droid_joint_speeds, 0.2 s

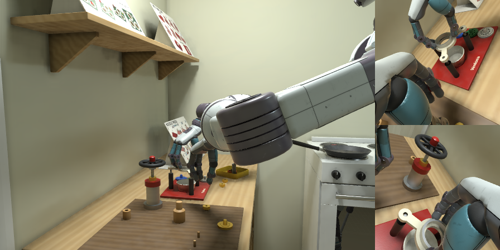R joints 79 43 -72 90 74 -51 -5, 776 -130 130, 0 2 -100, 67 74 2, 54, tips 22 20 153, 34 92 155, 9 95 155. L joints 81 43 -84 116 40 -63 52, 640 32 128, 0 0 -100, -89 46 0, 37, tips 21 -29 153, 33 -87 154, 9 -87 154. Torso joints 525. Base. Camera 281 1089 457, 37 -92 -12, -93 -37 -1

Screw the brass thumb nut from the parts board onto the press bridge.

[-0.01, 0.00, 0.00, 0.00, 0.00, 0.01, -0.01, 0.67, 0.000, 0.000, 0.000, 0.000, 0.000, 0.000, 0.000, 0.000, 0.000, 0.00, 0.00, 0.00, 0.00, 0.00, 0.00, 0.00, 0.69, 0.000, 0.000, 0.000, 0.000, 0.000, 0.000, 0.000, 0.000, 0.000, 0.000, 0.000, 0.000, 0.00]
